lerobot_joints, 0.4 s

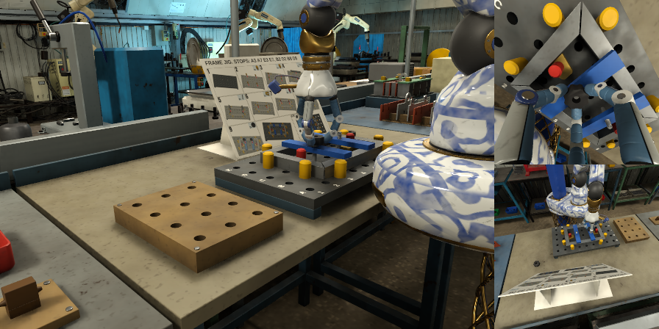R joints 13 18 -33 134 18 32 57, 293 -217 97, -1 0 -100, -45 -89 0, 32, tips 0 -25 146, 20 11 146, -21 12 146. Torso joints 594. Base. Camera 432 638 298, 2 -96 -29, -100 -1 -2
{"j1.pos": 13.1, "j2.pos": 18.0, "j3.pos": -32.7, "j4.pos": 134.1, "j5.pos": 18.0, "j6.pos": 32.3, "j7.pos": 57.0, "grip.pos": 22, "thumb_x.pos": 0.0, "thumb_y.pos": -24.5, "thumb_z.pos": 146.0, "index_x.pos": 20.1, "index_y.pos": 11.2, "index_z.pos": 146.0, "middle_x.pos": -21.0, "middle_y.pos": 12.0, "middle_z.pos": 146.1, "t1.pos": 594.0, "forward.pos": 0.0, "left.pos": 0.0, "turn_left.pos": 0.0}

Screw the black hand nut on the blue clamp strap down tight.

{"j1.pos": 2.8, "j2.pos": 20.3, "j3.pos": -44.2, "j4.pos": 134.4, "j5.pos": 25.2, "j6.pos": 33.6, "j7.pos": 97.4, "grip.pos": 12, "thumb_x.pos": 0.0, "thumb_y.pos": -6.3, "thumb_z.pos": 137.4, "index_x.pos": -4.5, "index_y.pos": 0.9, "index_z.pos": 133.0, "middle_x.pos": 1.1, "middle_y.pos": -2.9, "middle_z.pos": 132.9, "t1.pos": 594.1, "forward.pos": 0.0, "left.pos": 0.2, "turn_left.pos": 0.0}
